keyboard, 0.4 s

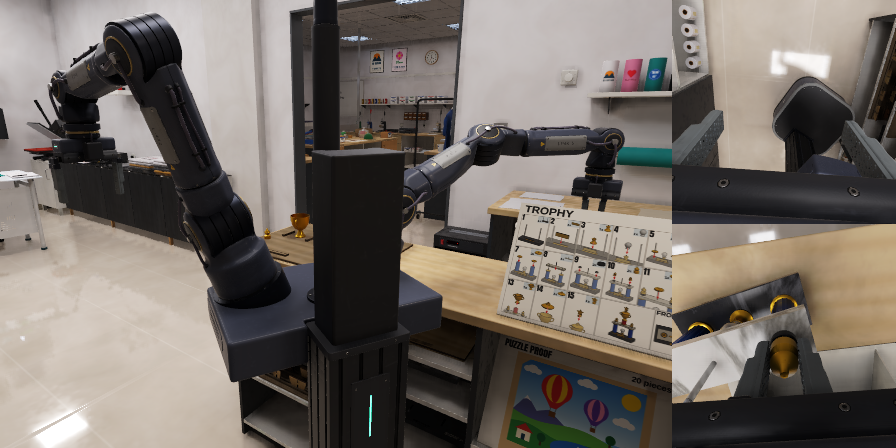R 711 301 1098, 0 100 0, 79 0 -61, 25. L -546 177 899, 0 100 0, 58 0 82, 110. Base. Camera 1361, 0 27 96, 100 0 0

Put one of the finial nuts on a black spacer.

R> s2 e50 x25
